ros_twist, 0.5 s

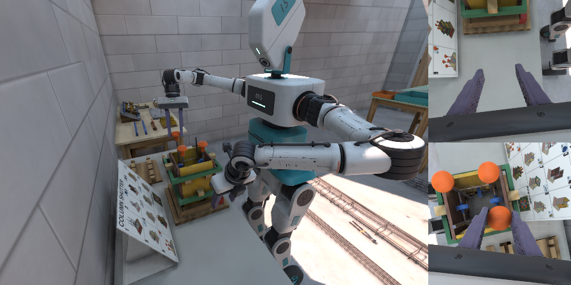R 506 -118 1086, 11 33 -94, 95 -31 0, 42. L 428 241 959, 5 -42 -91, -99 -12 0, 60. Base. Camera 632 719 1439, -32 -84 -44, -93 37 -3

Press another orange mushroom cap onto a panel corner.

right_twist: {linear: {x: -0.001, y: -0.001, z: -0.009}, angular: {x: 0.00, y: 0.00, z: 0.00}}
right_gripper: {position: 0.032}
left_twist: {linear: {x: 0.000, y: 0.000, z: 0.000}, angular: {x: 0.00, y: 0.00, z: 0.00}}
left_gripper: {position: 0.060}
cmd_vel: {linear: {x: 0.000, y: 0.000}, angular: {z: 0.000}}
